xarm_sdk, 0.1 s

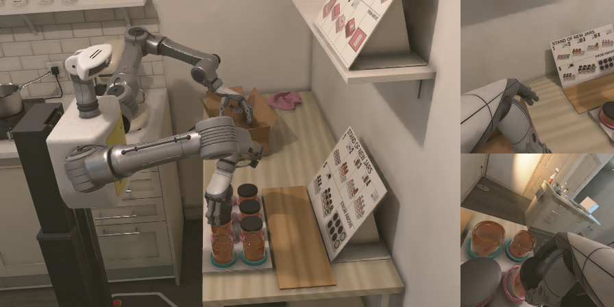R 450 -88 110, -1 0 -100, -50 -86 1, 65, tips 12 12 134, 26 92 136, 7 95 136, -11 47 60. L 500 365 228, 4 -34 -94, -99 -13 0, 94, tips 10 4 133, 26 -106 136, 7 -106 135, -11 -44 71. Base. Camera 539 -1391 1101, -3 86 -50, 100 1 -5
right.set_servo_cartesian([449.9, -87.9, 110.0, 179.5, 0.4, -30.1])
right.set_gripper_position(535)
right.move_thumb(12.3, 12.4, 133.7)
right.move_index(25.9, 92.3, 135.6)
right.move_middle(7.3, 95.4, 135.7)
right.move_ring(-10.6, 46.6, 60.5)
left.set_servo_cartesian([500.4, 364.7, 227.6, 179.9, -20.2, -82.7])
left.set_gripper_position(767)
left.move_thumb(9.7, 3.9, 133.4)
left.move_index(25.8, -106.1, 135.6)
left.move_middle(6.8, -105.6, 135.5)
left.move_ring(-10.7, -43.8, 71.4)
base.move(0.0, 0.0, 0.0)

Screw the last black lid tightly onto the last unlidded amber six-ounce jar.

right.set_servo_cartesian([450.0, -88.9, 109.3, 179.5, 0.4, -30.2])
right.set_gripper_position(413)
right.move_thumb(15.3, 50.3, 124.8)
right.move_index(23.9, 73.8, 133.6)
right.move_middle(7.2, 74.4, 131.7)
right.move_ring(-10.6, 46.7, 60.5)
left.set_servo_cartesian([500.5, 363.0, 227.4, 179.9, -20.2, -82.7])
left.move_thumb(9.5, 3.9, 133.3)
left.move_index(25.8, -106.0, 135.6)
left.move_middle(6.6, -106.3, 135.6)
left.move_ring(-10.7, -43.6, 70.7)
